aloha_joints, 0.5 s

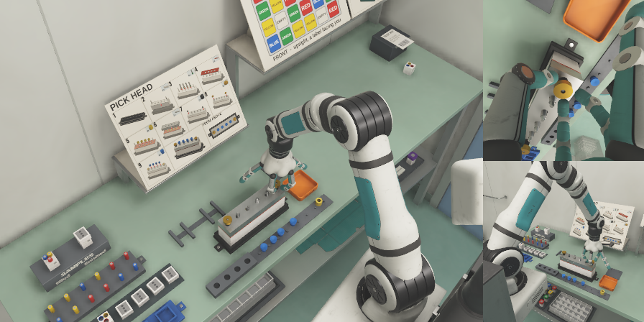R joints 23 33 108 0 39 -168, 530 -198 129, 0 0 -100, -82 57 0, 34, tips 0 -25 146, 102 -33 138, 15 20 146, -15 20 146, -101 -33 139. Torso joints 791. Camera -5 597 1409, 41 -48 -78, -76 -65 0
[0.398, 0.578, 1.888, -0.003, 0.675, -2.931, 0.22, 0.000, -0.025, 0.146, 0.102, -0.033, 0.138, 0.015, 0.020, 0.146, -0.015, 0.020, 0.146, -0.101, -0.033, 0.139, 0.791]

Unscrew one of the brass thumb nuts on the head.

[0.399, 0.577, 1.889, 0.003, 0.672, -2.089, 0.22, 0.000, -0.025, 0.146, 0.112, -0.036, 0.130, 0.015, 0.020, 0.146, -0.016, 0.021, 0.147, -0.113, -0.037, 0.128, 0.791]
